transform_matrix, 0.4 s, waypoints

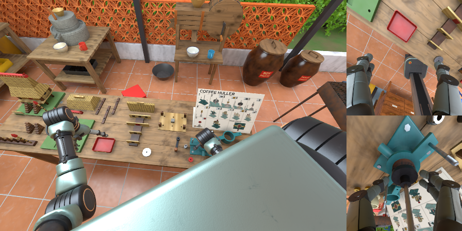R 316 -354 862, 14 -31 -94, 97 23 7, 65, tips 0 -41 145, 12 40 146, -12 40 147. L 545 237 1011, 0 0 -100, 0 -100 0, 126, tips 0 75 145, 12 -74 147, -12 -74 147. Base. Head -26 57. Camera 116 -31 1680, 48 -23 -84, -44 -90 0
right matrix: -0.192 0.971 0.142 0.316 0.922 0.228 -0.313 -0.354 -0.337 0.071 -0.939 0.862; gripper: 0.065; thumb: 0.000 -0.041 0.145; index: 0.012 0.040 0.146; middle: -0.012 0.040 0.147
left matrix: 1.000 0.000 -0.002 0.545 0.000 -1.000 0.001 0.237 -0.002 -0.001 -1.000 1.011; gripper: 0.126; thumb: 0.000 0.075 0.145; index: 0.012 -0.074 0.147; middle: -0.012 -0.074 0.147
base: 0.000 0.000 0.000
head: -0.452 1.002

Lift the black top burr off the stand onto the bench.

right matrix: -0.192 0.971 0.142 0.316 0.922 0.228 -0.314 -0.355 -0.337 0.071 -0.939 0.855; index: 0.012 0.039 0.147; middle: -0.012 0.041 0.147
left matrix: 1.000 0.000 -0.001 0.545 0.000 -1.000 0.001 0.238 -0.001 -0.001 -1.000 1.011
head: -0.442 0.998
